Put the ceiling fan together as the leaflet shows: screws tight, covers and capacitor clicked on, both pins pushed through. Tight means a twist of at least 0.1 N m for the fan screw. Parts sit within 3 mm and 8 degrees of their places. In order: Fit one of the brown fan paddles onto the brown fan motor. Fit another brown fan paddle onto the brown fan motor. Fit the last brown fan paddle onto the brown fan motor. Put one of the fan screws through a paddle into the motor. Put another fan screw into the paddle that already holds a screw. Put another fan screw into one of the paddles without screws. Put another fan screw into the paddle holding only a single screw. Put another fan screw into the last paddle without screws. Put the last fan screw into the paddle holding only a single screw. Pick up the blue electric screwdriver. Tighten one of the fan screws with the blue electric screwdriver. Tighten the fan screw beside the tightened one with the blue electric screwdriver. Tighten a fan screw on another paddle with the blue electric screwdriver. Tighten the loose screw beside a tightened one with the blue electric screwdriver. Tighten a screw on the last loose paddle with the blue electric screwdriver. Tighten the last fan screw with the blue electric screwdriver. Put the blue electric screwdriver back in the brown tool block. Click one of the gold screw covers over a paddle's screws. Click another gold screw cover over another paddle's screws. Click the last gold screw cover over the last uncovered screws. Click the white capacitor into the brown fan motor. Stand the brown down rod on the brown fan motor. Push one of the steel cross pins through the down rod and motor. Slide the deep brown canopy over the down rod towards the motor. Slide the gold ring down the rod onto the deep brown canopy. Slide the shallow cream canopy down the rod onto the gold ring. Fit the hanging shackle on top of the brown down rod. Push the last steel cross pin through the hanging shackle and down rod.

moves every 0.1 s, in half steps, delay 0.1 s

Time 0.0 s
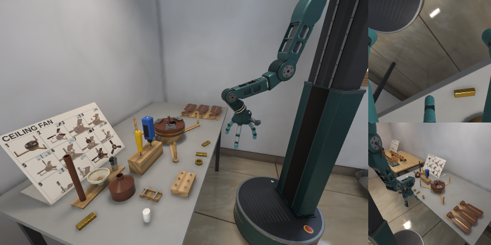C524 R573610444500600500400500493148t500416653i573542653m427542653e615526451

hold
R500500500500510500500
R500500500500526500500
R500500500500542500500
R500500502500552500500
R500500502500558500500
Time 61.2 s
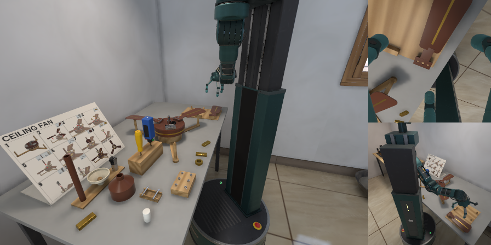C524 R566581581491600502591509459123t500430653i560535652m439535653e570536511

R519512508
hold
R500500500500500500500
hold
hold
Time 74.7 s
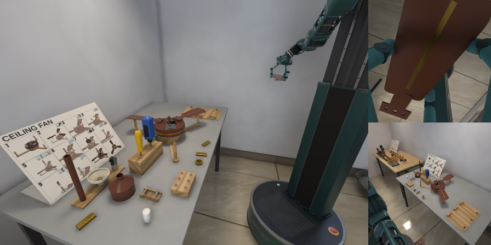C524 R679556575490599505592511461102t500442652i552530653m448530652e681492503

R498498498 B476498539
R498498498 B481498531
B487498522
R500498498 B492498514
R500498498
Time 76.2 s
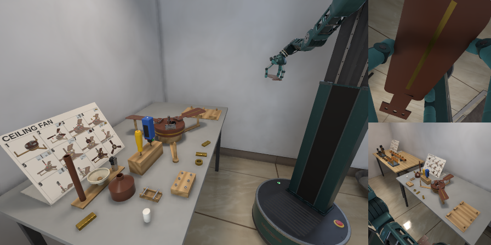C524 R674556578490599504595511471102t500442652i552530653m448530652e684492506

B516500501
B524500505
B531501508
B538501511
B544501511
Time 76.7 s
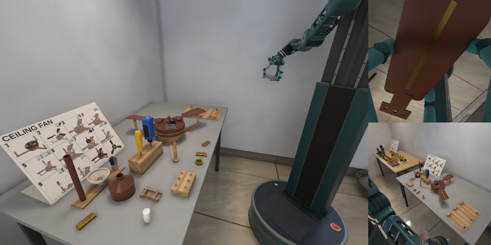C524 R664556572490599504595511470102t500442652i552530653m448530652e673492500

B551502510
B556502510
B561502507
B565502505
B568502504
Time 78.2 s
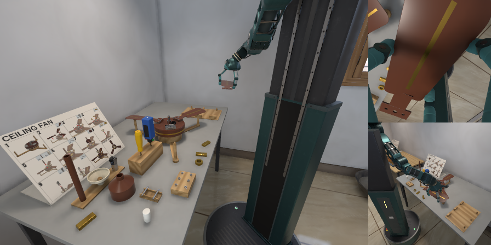C524 R569556520490599504595511472102t500442652i552530653m448530652e579492449

B557501498
B551501498
B545501498
B539501498
B533501497
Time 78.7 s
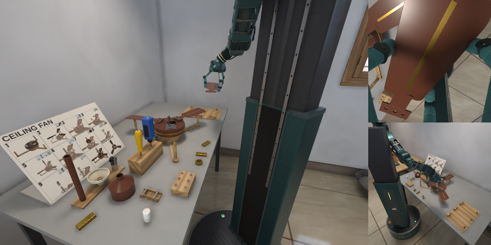C524 R545556507490599504596511473102t500442652i552530653m448530652e556492436

B526501496
B518500496
B510500496
hold
hold
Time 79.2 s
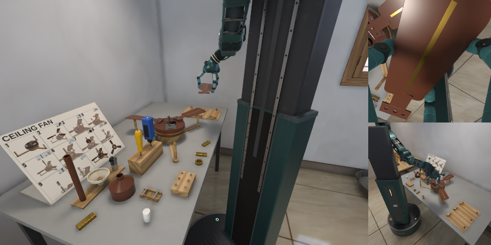C524 R539556503490599504595510472102t500442652i552530653m448530652e550492432

hold
hold
hold
hold
hold
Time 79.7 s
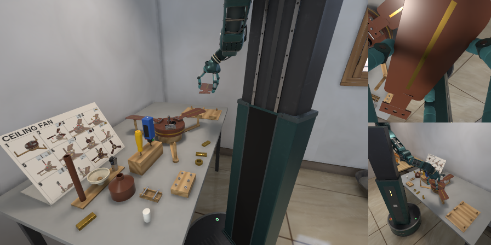C524 R539556504490599504595511472102t500442652i552530653m448530652e550492432

hold
hold
R486494499509482498500
R466490496515464495500
R453500491520450493500
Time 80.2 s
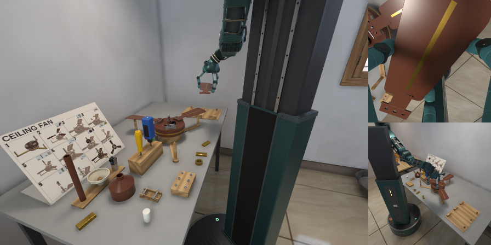C524 R536555504491599508598510485102t500442652i552530653m448530652e548494431

R449512488521442491500
R450522484521436491500
R454522485521436489500
R457520482520436486500
R458518478518436486500
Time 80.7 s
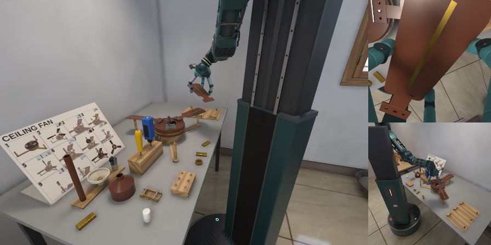C524 R524560500492597523592498540102t500442652i552530653m448530652e541498428

R457518475516436483500
R457522473517438481500
R459524472517438481500
R464524471517438481500
R464524469515436479500
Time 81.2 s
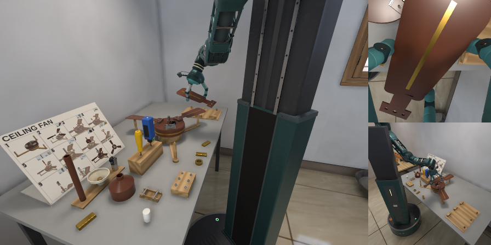C524 R514566494491594533553476581102t500442652i552530653m448530652e532504423

R465526467516438477500
R464526463516438477500
R464524461514438475500
R465526457512438474500
R468528453510438474500
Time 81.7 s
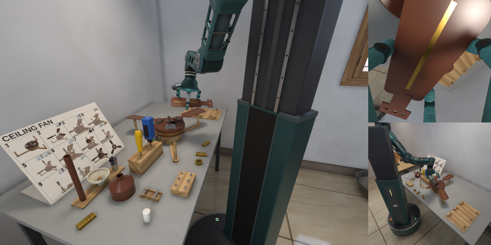C524 R504572484490591541495459591102t500442652i552530653m448530652e525511413

R471528448510438474500
R474526444508438473500
R475526441507438473500
R473526440505438472500
R470528437501440471500
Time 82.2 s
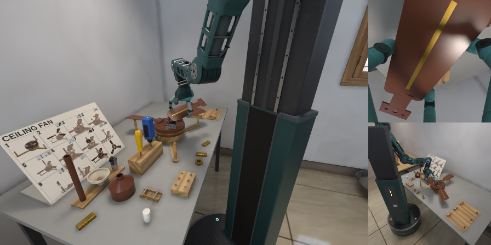C524 R497580470488591541438461568102t500442652i552530653m448530652e521518398

R466530434498438473500
R467534432494438472500
R470536429490440473500
R470538427482442473500
R470538427476444472500
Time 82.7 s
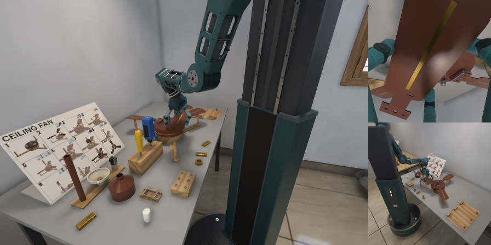C524 R489589451492596528404485525102t500442652i552530653m448530652e517521389

R468538427472446473500
R469538431469452474500
R478536445473466477500
R486528464478480482500
R494514482488490491500
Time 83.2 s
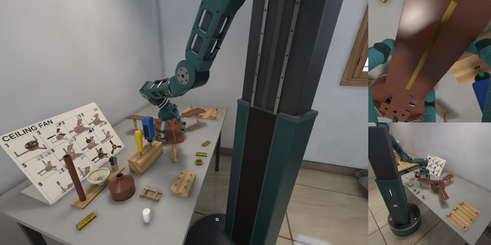C524 R483599435508600504401508489102t500442652i552530653m448530652e507517391

R498504493
hold
hold
R502502499499502498500
R502508499
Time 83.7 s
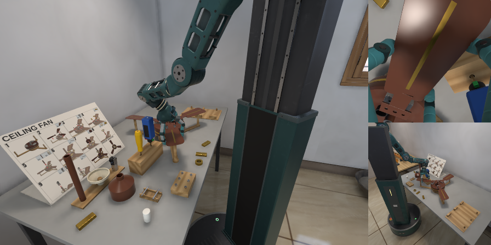C524 R483600434509600502401510488102t500442652i552530653m448530652e506516392

R500510500500500498500
R500510500
R500510498
R500510498
R500506498
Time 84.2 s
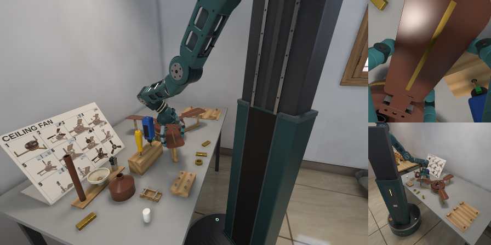C524 R483602434510599502401510488101t500443652i552530653m448530652e504515393

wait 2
R500500500t500501500i501500500m501500500
hold
Rt500499500m499500500
Ri501500500m499501500
Rt500499500i501501500m498501500
Rt500498500i502501500m497502500
Rt500494500i505503500m494503500
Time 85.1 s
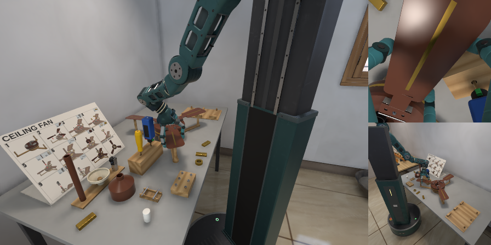C524 R483603434510599502401510488105t500440652i553531652m446531652e504515393

Rt500491500i508505500m492505500
Ri506503500m495503500
hold
hold
hold
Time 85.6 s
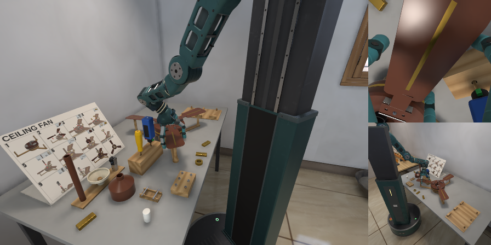C524 R483603434510599502401510488122t500431652i560535653m439535652e504515393

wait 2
R500474500
R502446499502500500500
R503434497512500509500
R503436495522500518500
R506444493537500527500
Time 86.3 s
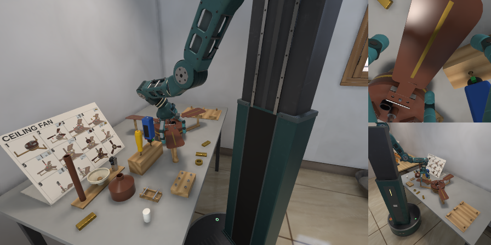C524 R483592434506600507401507488122t500431652i560535653m439535652e513521384

R506456491545500535500
R506472493543500535500
R503484497537500527500
R500494498522500518500
hold
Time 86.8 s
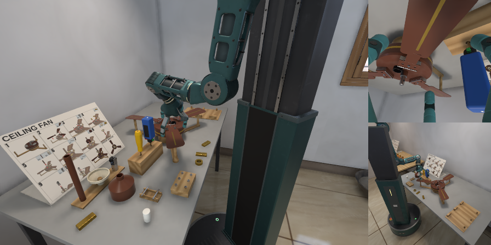C524 R484584433481590540402485487122t500431652i560535653m439535652e531526369

hold
hold
hold
B497500495
B490500483
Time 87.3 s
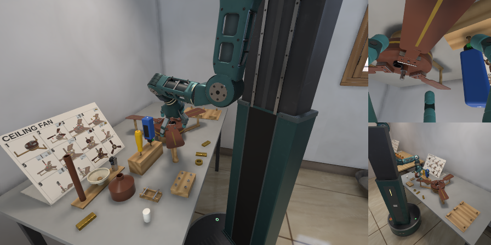C524 R484584433479589541402483486122t500431652i560535653m439535652e532526368

B482501467
R505500505 B473501453
B466502442
B461502433
B459503427
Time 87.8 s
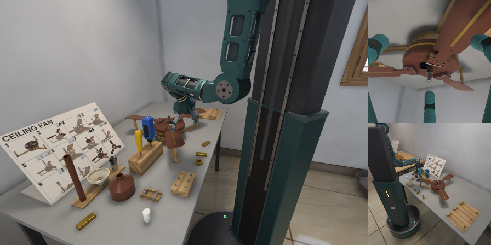C524 R505584449486589544401484502122t500431652i560535653m439535652e544526378

R502498498 B458503426
B459503429
B462502435
B468502444
B475501455
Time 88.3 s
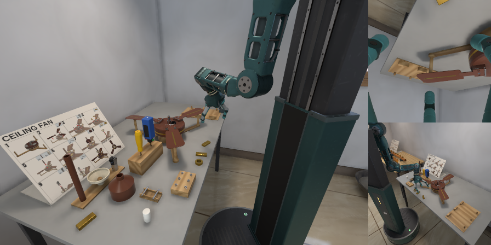C524 R545584467497589546405483527122t500431652i560535653m439535652e564527388

R496500499 B483501470
B492500486
R491500498
hold
hold
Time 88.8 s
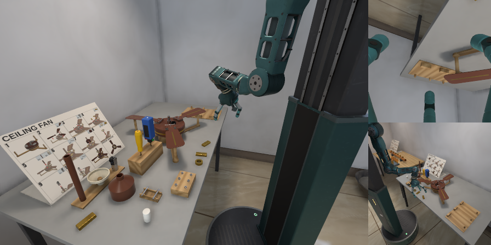C524 R557583470501589546407483533122t500431652i560535653m439535652e569526390

hold
hold
hold
hold
hold
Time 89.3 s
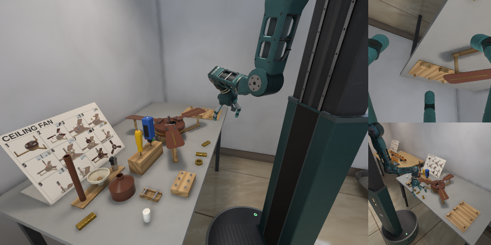C524 R557583470501589546407483534122t500431652i560535653m439535652e569526390

hold
B506500494
B517500481
B532499465
B545498449
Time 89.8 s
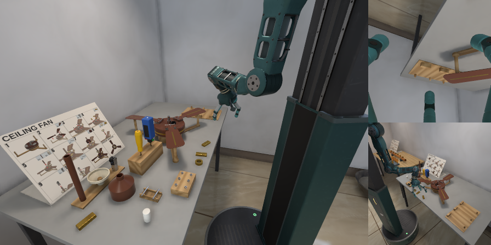C524 R556583471502589546408483536122t500431652i560535653m439535652e563526391

R490502501 B555497439
R492502503 B561496434
B563496432
B561496435
B554497441
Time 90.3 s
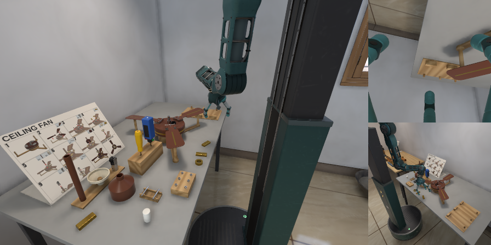C524 R545583479513589545419484556122t500431652i560535653m439535652e534526400

B544498453
B532499467
B517499482
R505498496
hold
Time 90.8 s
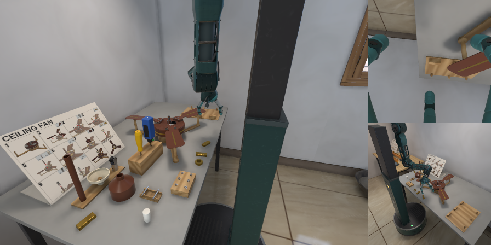C524 R540584486519589542427484566122t500431652i560535653m439535652e522526407

hold
hold
hold
hold
hold
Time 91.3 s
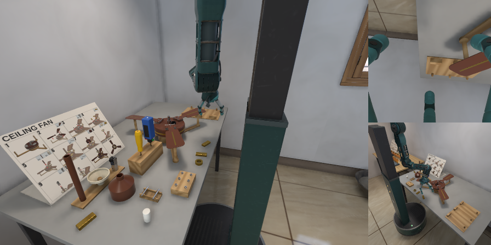C524 R541583485518589542427483566122t500431652i560535653m439535652e522526406

R502500499
hold
hold
B500500500
Rt500497500i502501500m498501500
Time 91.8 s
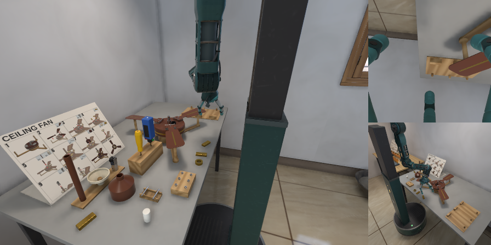C524 R541583485518589543427483566122t500431652i560535653m439535652e522526406

Rt500492501i507504501m494504501
Rt500488500i510506500m490506500
Rt500489500i510506500m490506500
hold
Rt500497500
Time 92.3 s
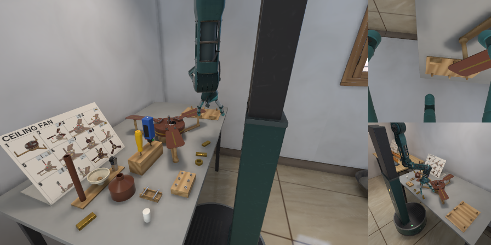C524 R541584485518589543427483566148t500417653i572541653m428542652e522526406

hold
hold
R500480507502498499500t500505500i497498500m503498500
R498456517504494499500t500510500i492495500m508495500
R482432526509488498500t500511500i490494500m510494500
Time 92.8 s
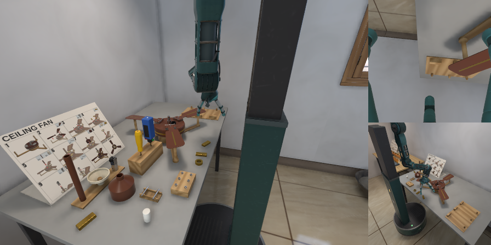C524 R541581486518588543426483565147t500419653i571541653m429541653e522526407

R463422527512482499500t500509499i491495499m510494499
R434430522511476502500t500507500i491495500m509495500
R410448512508472504500t500505500i491495500m510494500
R394464502506468505500t500505500i490494500m511494500
R388472494508466507500t500506500i491495500m510494500
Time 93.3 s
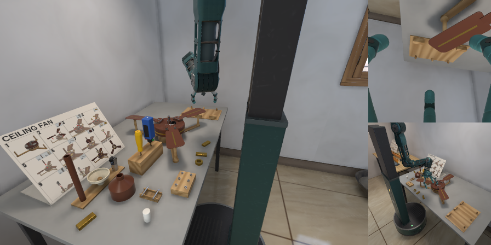C524 R525564491508584553415478548114t500432653i556532653m445532653e521526407

R388480484506468508500t500507500i491495500m510494500
R389486475504468509500t500508500i490494500m510494500
R395488469504466509500t500508500i490494500m510494498
R399490465503466508500t500509500i490494496m510494493
R402492458502466509500t500509500i490494490m510494489
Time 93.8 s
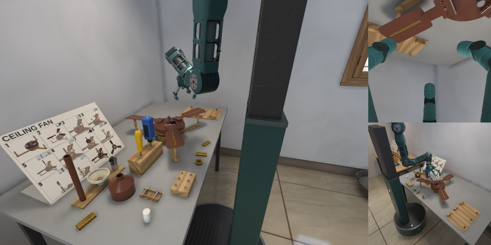C524 R496559486486581556407470520083t500444653i541524653m460523651e521527403

R405494449500468510500t500509500i490494487m511494487
R409494438500466510500t500511495i490494488m510494491
R413492430499466508500t500512491i490494493m509495495
R417492425499466508500t500512487i491495496m508495498
R419494421497466510500t500511489
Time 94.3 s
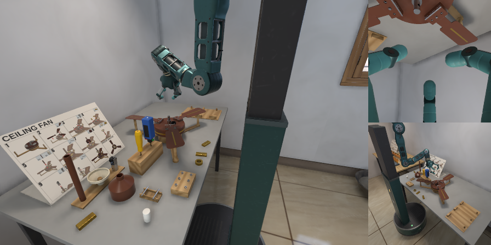C524 R472557470465580549407464493047t500461646i525514637m476514637e523527400

R425498419497466510500t500510492i495497499m505497499
R428500414496466508500t500507497i496497500m504498500
R436500408495466506500t500506499i496498500
R443498403493466508500t500505500
R452500399493466508500t500505500
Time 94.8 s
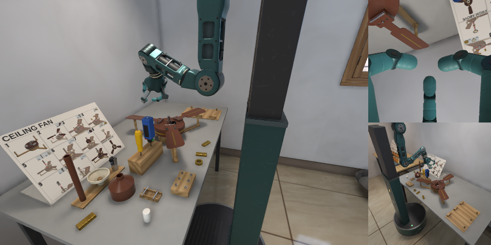C524 R453556447448578534416458467027t500474637i518510636m483510637e526527399

R457502395492466506500t500502499m501499499
R467504392492466503500t500503498i496498498m505497497
R476506391492466503500t500501500i500500501m501500500
R486508391492464503500t500503499i497498498m503498498
R495508389491464502500t500501501i502501501m498501501
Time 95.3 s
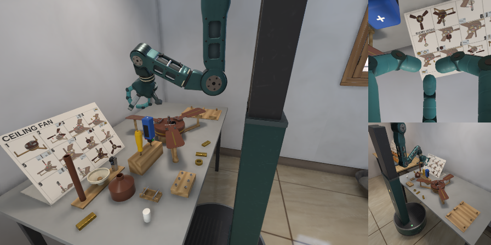C524 R443557419438577513430453446020t500479636i515509636m485508635e529526401

R503510390490466500500t500501501m498501501
R512512392490466500500
R522514396490466497500
R533516401491464494500
R546526404492466493500
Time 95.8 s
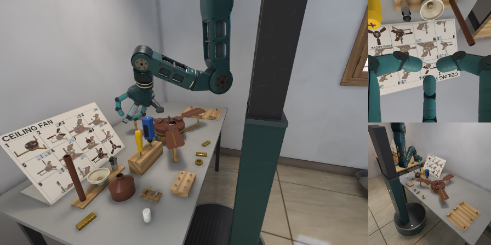C524 R446560390438578488449449431022t500480637i517510636m484509636e533526404

R552536406493468490500
R562544416495470486500
R570550426496470485500
R575560444501474482500
R580570463503478478500
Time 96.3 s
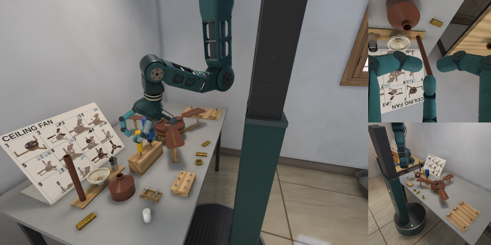C524 R462570368452583470464450421022t500480637i517510636m484509636e535525411

R579578486507484475500
R576582506511490474500
R570584520514496475500
R565584531517500475500
R563578538519502476500
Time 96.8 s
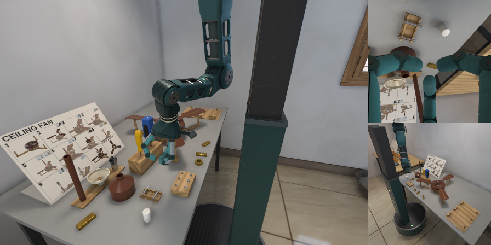C524 R482592367474593474463466414022t500480637i517510636m484509636e536525415

R564570542519504476500
R566562548520506477500
R563554551519506478500
R545538541514506485500
R525524527508504491500
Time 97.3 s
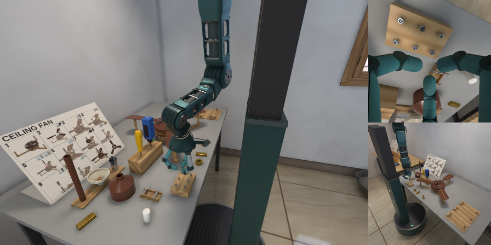C524 R499609380492599492455489412022t500480637i517510636m484509636e535524415

R516514515505502494500
R515512514505502494500
R516512515506502495500
R518514517506502495500
R518514517505502496500
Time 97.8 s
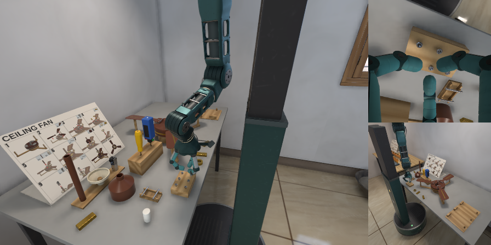C524 R504613385497600498452497412022t500480637i517510636m484509636e535524415

R516512518504502495500
R510508510
hold
R500500500
hold
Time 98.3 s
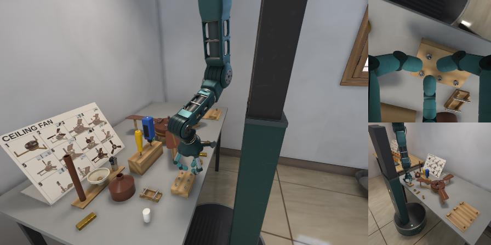C524 R507615387500600500451500413022t500480637i517510636m484509636e535524416

R500502500
R501518502502500499500
R501532502
R500530500
R500520500
R500510500
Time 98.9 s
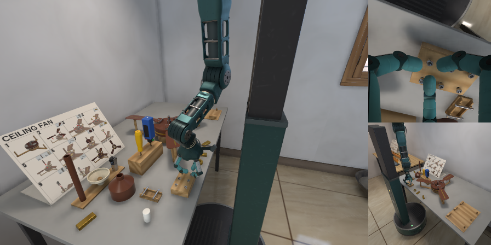C524 R507620388501600500451501413022t500480637i517510636m484509636e533525413

R500504500
hold
hold
R501502502t500505500i496498500m504498500
R501506502
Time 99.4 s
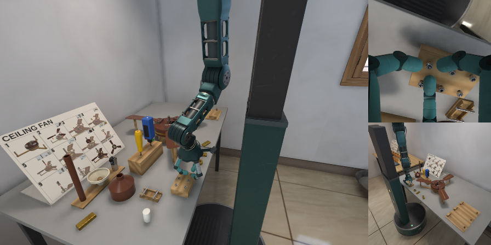C524 R507621388500600500451501413020t500481637i516509636m484509636e533525413

Rt500505500i496498500m504498500
Rt500504500i496497500m504498500
Rt500504500i496498500m504498500
Rt500504500i496497500m504498500
Rt500505500i496497500m504497500
